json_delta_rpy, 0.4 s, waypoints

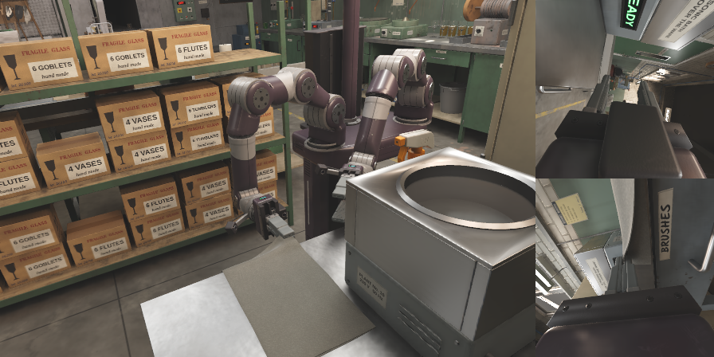R 368 -509 870, 100 0 3, 3 5 -100, 2. L 406 -393 928, 61 -80 -1, 0 0 100, 51. Camera 968 -829 1351, -81 38 -44, 46 89 -7

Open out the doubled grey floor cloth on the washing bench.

{"right": {"position": {"x": 11.2, "y": -9.6, "z": 30.7}, "rotation": {"roll": 15.4, "pitch": 1.8, "yaw": 0.6}, "grip": 0.03}, "left": {"position": {"x": -22.3, "y": -45.2, "z": 0.0}, "rotation": {"roll": 0.0, "pitch": 0.1, "yaw": -7.6}}}
